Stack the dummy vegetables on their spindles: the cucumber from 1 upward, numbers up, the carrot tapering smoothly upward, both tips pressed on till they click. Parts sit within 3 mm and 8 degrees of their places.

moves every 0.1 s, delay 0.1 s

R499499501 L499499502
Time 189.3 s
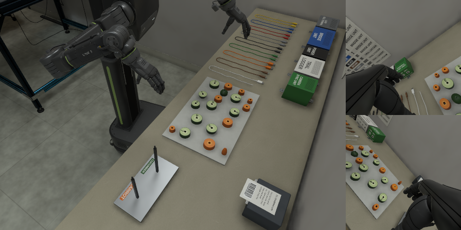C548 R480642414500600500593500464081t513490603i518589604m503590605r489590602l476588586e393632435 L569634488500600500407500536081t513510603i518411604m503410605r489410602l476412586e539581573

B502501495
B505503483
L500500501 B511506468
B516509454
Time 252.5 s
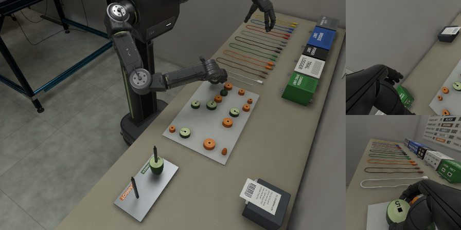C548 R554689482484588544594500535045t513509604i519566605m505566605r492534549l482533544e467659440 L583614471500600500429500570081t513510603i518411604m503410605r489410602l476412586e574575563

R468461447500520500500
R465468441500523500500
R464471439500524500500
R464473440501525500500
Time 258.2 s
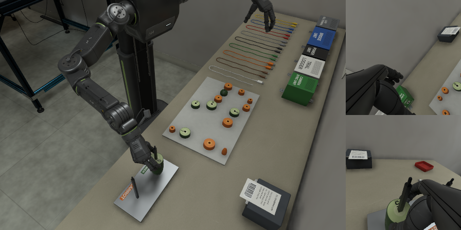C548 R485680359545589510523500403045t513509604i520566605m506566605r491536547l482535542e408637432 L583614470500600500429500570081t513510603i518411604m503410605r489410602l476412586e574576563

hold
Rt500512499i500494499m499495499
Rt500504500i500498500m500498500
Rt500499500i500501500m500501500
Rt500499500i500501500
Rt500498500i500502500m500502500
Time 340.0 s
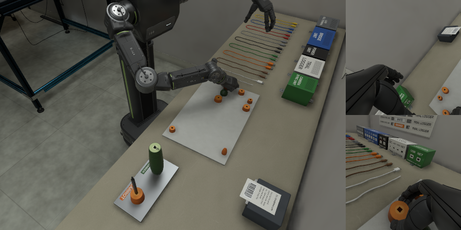C548 R572700479507588546599500483035t513514605i520561606m505562605r492534553l483533547e472661444 L583614471500600500429500570081t513510603i518411604m503410605r489410602l476412586e574575563

R499494501t500511498m500494498r500500498l500500498
R499486500t500512498r500500498l500500498
R498474500500501499500r500500498
R496462497500502499500r500500498l500501498
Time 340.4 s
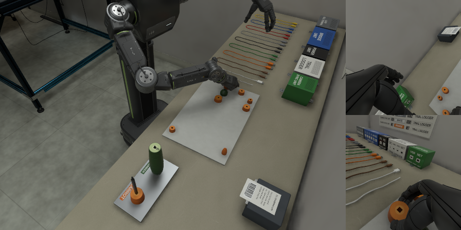C548 R572698479508588546599500483035t513514605i520561605m505561605r492534550l483533545e472660444 L583614471500600500429500570081t513510603i518411604m503410605r489410602l476412586e574575563

R489454487500505500500i500494499
R481451475500508500500t501513498r499501498
R472456462500511500500t501514497i499493498m500493498l500501499
R464465453500513500500e460482475
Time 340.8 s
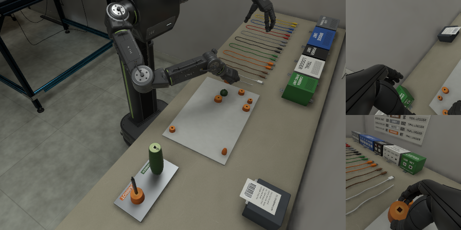C548 R568684474511588545597500477035t512514605i520561605m505561605r492534548l482534543e470656439 L583614471500600500429500570081t513510603i518411604m503410605r489410602l476412586e574575563

R460472447500515500500r500501499e454483476
R458476444501516500500l500501500
R458478443501517501500
R457478443501518501500
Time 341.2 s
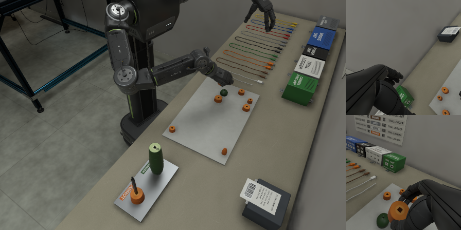C548 R557675458519588543592499461034t513514604i520561605m505561605r492535547l482535543e456651432 L583614471500600500429500570081t513510603i518411604m503410605r489410602l476412586e574575563

R457479443500519501500
R457479443500520500500
R458479443500520500500
R458479443500520500500
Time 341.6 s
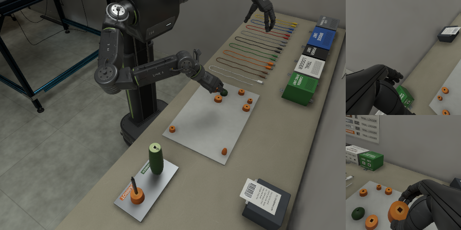C548 R543668439527588539582500443034t513514604i520561605m505561605r492535547l482535543e440646428 L583614471500600500429500570081t513510603i518411604m503410605r489410602l476412586e574575563

R458479444500521501500e459479498
R458479444500521501500
R458478444499522500500
R458479444499522500500
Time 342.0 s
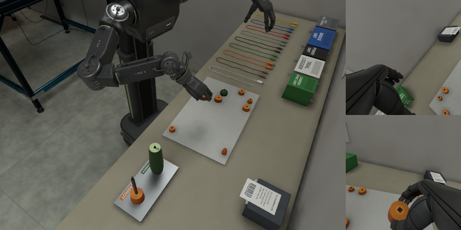C548 R530662421535588532567500426034t513514604i520561605m505561605r492535547l482535543e426640427 L583614471500600500429500570081t513510603i518411604m503410605r489410602l476412586e574575563

R458481444500522500500
R458483444500522500500
R457486443500522500500
R457487443499522500500
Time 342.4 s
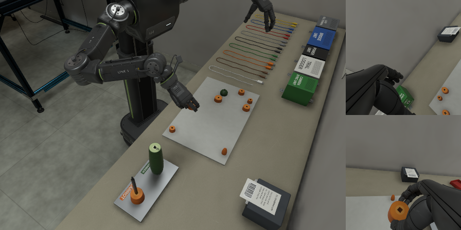C548 R517656402542588523547500412034t513514604i520561605m505561605r492535547l482535543e416635429 L583614471500600500429500570081t513510603i518411604m503410605r489410602l476412586e574575563

R457489443499521501500
R458490443500521501500
R458492443500520500500
R457495443499520500500
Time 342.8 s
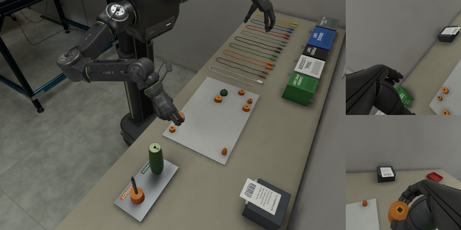C548 R504653383546588513526501403034t513514604i520561605m505561605r492535547l482535543e410632430 L583614471500600500429500570081t513510603i518411604m503410605r489410602l476412586e574575563

R457497443499520500500e496495501
R457498442499519501500e501495499
R457499442499518501500
R458499442499518501500
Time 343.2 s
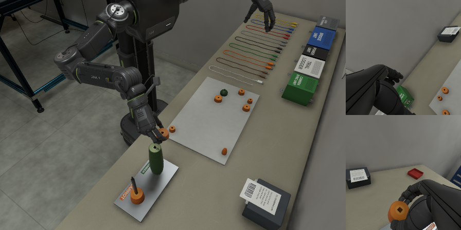C548 R490652364547588503505501400034t513514604i520561605m505561605r492535547l482535543e408630431 L583614471500600500429500570081t513510603i518411604m503410605r489410602l476412586e574575563

R458500443499517500500
R459501444499516500500
R463507449499513500500
R468513457499511501500
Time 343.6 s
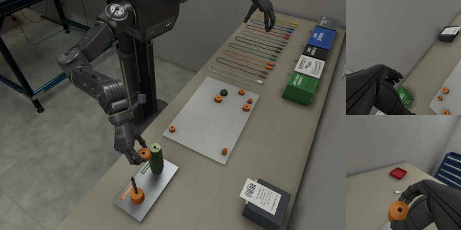C548 R476652345547588494487501401034t513514604i520561605m505561605r492535547l482535543e411630430 L583614470500600500429500570081t513510603i518411604m503410605r489410602l476412586e574575563

R478518470499508501500
R487520483
R494515493
hold
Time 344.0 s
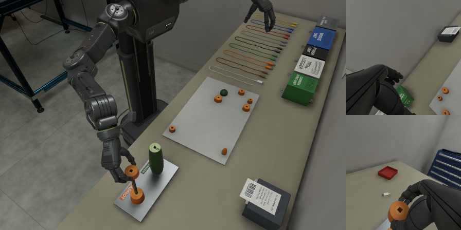C548 R469658335546588491479501402034t513514604i520561605m505561605r492535547l482535543e417631428 L583614470500600500429500570081t513510603i518411604m503410605r489410602l476412586e574575563

hold
hold
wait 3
R501498502
R501498503
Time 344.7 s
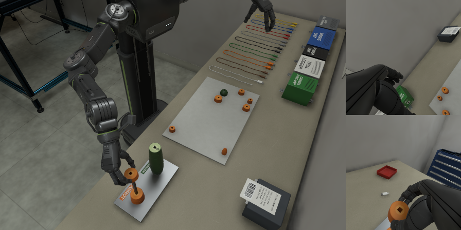C548 R469660334546588490478500402034t513514604i520561605m505561605r492535547l482535543e417632428 L583614470500600500429500570081t513510603i518411604m503410605r489410602l476412586e574575563

hold
R501498503
hold
hold
hold
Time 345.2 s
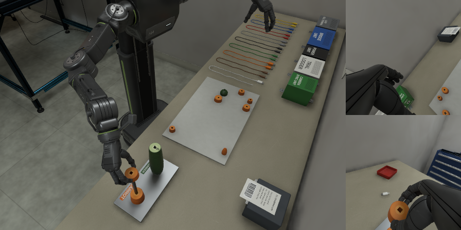C548 R469659335546588490478500402034t513514604i520561605m505561605r492535547l482535543e417632428 L583614470500600500429500570081t513510603i518411604m503410605r489410602l476412586e574575563

R500500501500501502500
R500501500501501504500
R500504501501501504500
R500508501i500494499m499492498r500501500
R500511502
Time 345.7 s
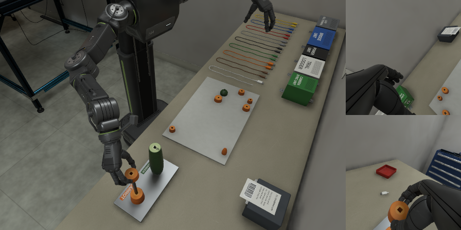C548 R469660334543590490478500403034t513514604i520561605m505561605r492535547l482535543e418632428 L583614471500600500429500570081t513510603i518411604m503410605r489410602l476412586e574575563

R500512502
R500514502
R500517502
R500525502
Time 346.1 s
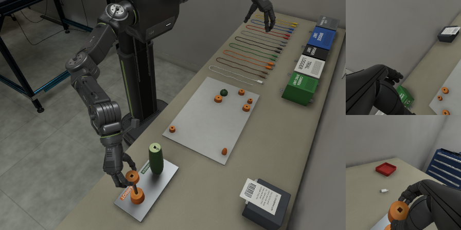C548 R469664334542590490477500403034t513514604i520561605m504561605r492536547l482535543e418633428 L583614470500600500429500570081t513510603i518411604m503410605r489410602l476412586e574575563

R500532502
R500540502
R500545502e507513500
R500543502
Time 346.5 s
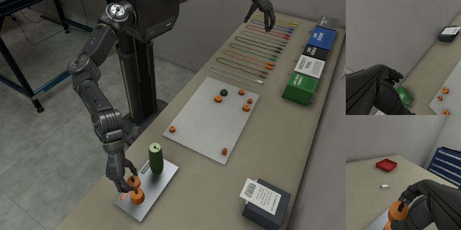C548 R469674334542590490477500403034t513514604i520561605m504561605r492536547l482535543e419637428 L583614471500600500429500570081t513510603i518411604m503410605r489410602l476412586e574575563

R500538502
R500528502
R500520502
hold
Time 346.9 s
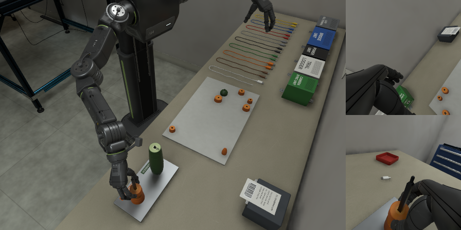C548 R469687334542590490477500403034t512514604i520561605m504561605r492536547l482535543e420640429 L583614470500600500429500570081t513510603i518411604m503410605r489410602l476412586e574575563

hold
hold
hold
hold
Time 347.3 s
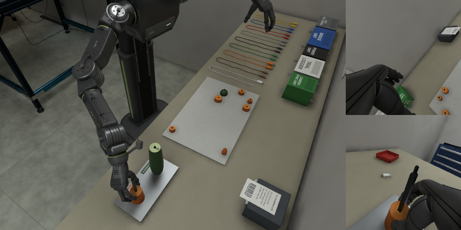C548 R469690334542590490477500403034t512514604i520561605m504561605r492536547l482535543e421641429 L583614470500600500429500570081t513510603i518411604m503410605r489410602l476412586e574575563

Rt501510498i499495499m500494498
Rt500504500i500498500m500498500
R500499502t500499500i500501500m500501500
Rt500499500i500501500m500501500
Rt500498500i500502500m500502500
Rt500498500i500502500m500502500
Rt500495500i500506500m500507500r500499501l500499501
Rt500494500i500509500m500508500r500499504l500500502
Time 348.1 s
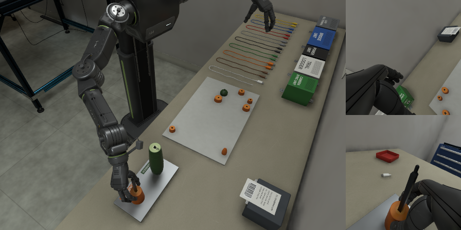C548 R469690335542590490477500403040t512512604i520563605m504564605r492536547l482535543e421641429 L583614471500600500429500570081t513510603i518411604m503410605r489410602l476412586e574575563

Rm501507500r500499503l500499503
Rr500499505l501497503
Rr500499504l501498504
Rr500499504
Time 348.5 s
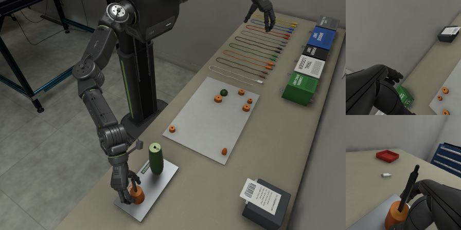C548 R469690335542590490477500403053t512506604i520572605m505572606r492535551l482534546e421641429 L583614471500600500429500570081t513510603i518411604m503410605r489410602l476412586e574575563

R500497501r500500502l500500502
R500490501t500501500r500500502
R500479502r500500501l500500501
R500464502
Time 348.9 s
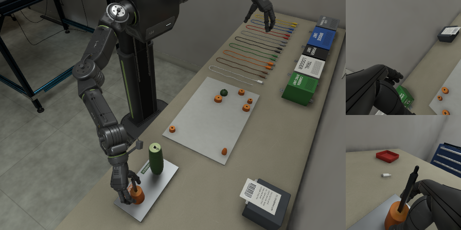C548 R469689334542590490477500403054t512506604i520572605m505573606r492534555l482533549e421641429 L583614470500600500429500570081t513510603i518411604m503410605r489410602l476412586e574575563

R500451502
R499439502
R500431502
R502427504
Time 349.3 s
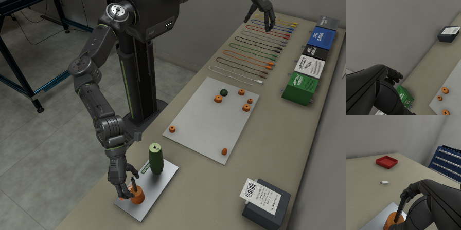C548 R469676334542590490477500403053t512506604i520572605m505573606r492534555l482533550e419637428 L583614471500600500429500570081t513510603i518411604m503410605r489410602l476412586e574575563

R504429509500499500500
R515447525500494500500
R526467541500489500500e483490504
R536484553500485499500
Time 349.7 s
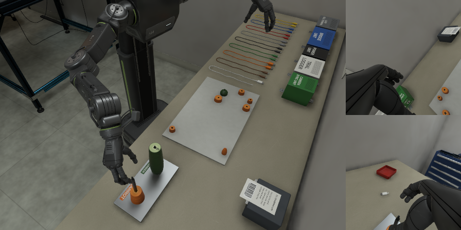C548 R471655337542590491479500402053t512507604i520572605m505573606r492534555l482533550e418630427 L583614470500600500429500570081t513510603i518411604m503410605r489410602l476412586e574575563

R540494559501482499500
R542499562501480499500
R543501562501478499500
R543503563502476499500
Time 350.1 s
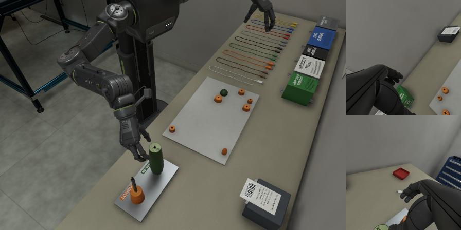C548 R483651353543590498496499400053t512507604i520572605m505573606r492534555l482533550e411629430 L583614471500600500429500570081t513510603i518411604m503410605r489410602l476412586e574576563

R543504562502475500500
R542506562502475500500
R542508560501474499500
R541510559501474499500e507505498
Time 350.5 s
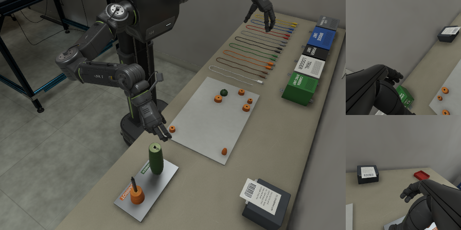C548 R496652373542590510521500402053t512507604i520572605m505573606r492534555l482533550e409630430 L583614471500600500429500570081t513510603i518411604m503410605r489410602l476412586e574576563

R540512557501474499500
R539513556501474499500
R539515555501474499500
R538517555501474499500
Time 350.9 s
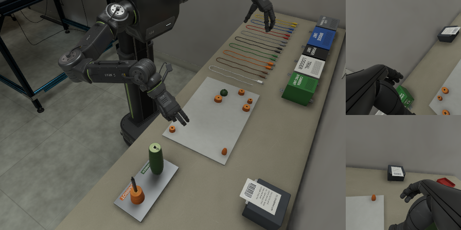C548 R509655391539590521547500412053t512507604i520572605m505573606r492534555l482533550e412632430 L583614471500600500429500570081t513510603i518411604m503410605r489410602l476412586e574575563

R538519555502474499500
R538520555501474499500
R538521554501475499500
R538521554501475499500
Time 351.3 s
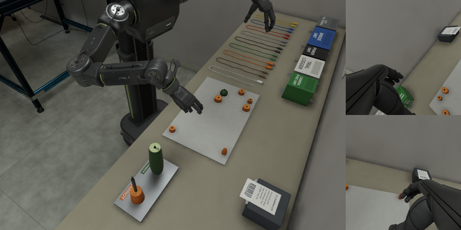C548 R521661408531589532570501429053t512507604i520572605m505573606r492534555l482533550e419637428 L583614471500600500429500570081t513510603i518411604m503410605r489410602l476412586e574575563

R539521555501475499500
R539522557501475499500e540516499
R540522558500475499500e544516501
R540523558500476499500
